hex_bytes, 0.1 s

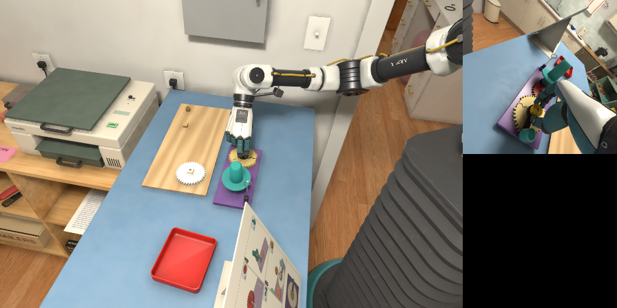R 52 726 735, -1 100 -3, -14 -3 -99, 21, tips 16 28 124, 24 64 126, 7 64 125, -10 43 56, -22 42 51. Base. Camera 783, 1 71 70, 100 -2 0

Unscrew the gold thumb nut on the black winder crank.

7FA80680380081267FEE8800800800800800800800800800800800800800800800800800800
